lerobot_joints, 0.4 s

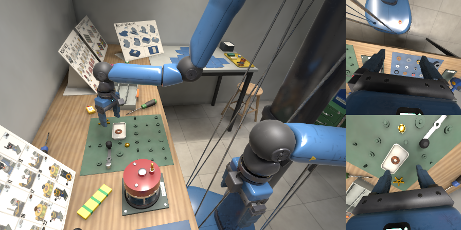R joints 9 10 80 0 -91 33, 495 -279 100, 0 0 -100, 66 75 0, 68. L joints -10 -47 141 0 -94 10, 159 202 192, 0 0 -100, 0 100 0, 94. Torso joints 845. Base. Camera 407 399 645, -22 -76 -61, -97 21 9
{"right_j1.pos": 8.8, "right_j2.pos": 10.5, "right_j3.pos": 80.2, "right_j4.pos": 0.3, "right_j5.pos": -90.8, "right_j6.pos": 32.8, "right_grip.pos": 72, "left_j1.pos": -10.0, "left_j2.pos": -46.8, "left_j3.pos": 140.7, "left_j4.pos": 0.0, "left_j5.pos": -93.9, "left_j6.pos": 10.0, "left_grip.pos": 100, "t1.pos": 845.1, "forward.pos": 0.0, "left.pos": 0.0, "turn_left.pos": 0.0}

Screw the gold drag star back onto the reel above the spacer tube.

{"right_j1.pos": 17.9, "right_j2.pos": 21.9, "right_j3.pos": 58.3, "right_j4.pos": -0.1, "right_j5.pos": -79.8, "right_j6.pos": 34.6, "right_grip.pos": 72, "left_j1.pos": -9.9, "left_j2.pos": -46.8, "left_j3.pos": 140.7, "left_j4.pos": 0.0, "left_j5.pos": -93.9, "left_j6.pos": 9.9, "left_grip.pos": 100, "t1.pos": 845.1, "forward.pos": 0.0, "left.pos": 0.0, "turn_left.pos": 0.0}
